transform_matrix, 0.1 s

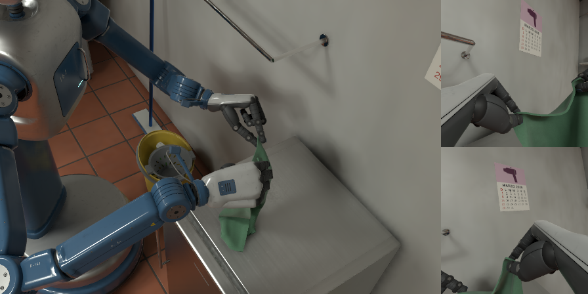R 824 -232 1197, 39 77 -50, 85 -9 52, 0, tips 21 53 177, 25 73 178, 9 64 89, -15 61 80, -31 59 72. L 797 -50 1106, 67 -48 -56, -74 -40 -54, 0, tips 22 -53 178, 24 -73 178, 9 -64 89, -15 -61 79, -31 -59 72. Camera 846 -1044 2176, -11 65 -75, 98 22 4
right matrix: -0.356 0.848 0.392 0.824 0.631 -0.091 0.770 -0.232 0.689 0.522 -0.503 1.197; gripper: 0.000; thumb: 0.021 0.053 0.177; index: 0.025 0.073 0.178; middle: 0.009 0.064 0.089; ring: -0.015 0.061 0.080; little: -0.031 0.059 0.072
left matrix: -0.031 -0.741 0.671 0.797 -0.779 -0.402 -0.481 -0.050 0.626 -0.537 -0.565 1.106; gripper: 0.000; thumb: 0.022 -0.053 0.178; index: 0.024 -0.073 0.178; middle: 0.009 -0.064 0.089; ring: -0.015 -0.061 0.079; little: -0.031 -0.059 0.072

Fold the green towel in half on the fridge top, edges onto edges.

right matrix: -0.302 0.836 0.459 0.825 0.680 -0.148 0.718 -0.264 0.668 0.529 -0.524 1.216; thumb: 0.024 0.083 0.165; index: 0.029 0.044 0.166; ring: -0.015 0.061 0.079; little: -0.030 0.059 0.073
left matrix: -0.122 -0.741 0.660 0.819 -0.828 -0.290 -0.480 -0.075 0.547 -0.605 -0.578 1.146; thumb: 0.025 -0.084 0.165; index: 0.029 -0.044 0.166; ring: -0.015 -0.062 0.079; little: -0.030 -0.059 0.072
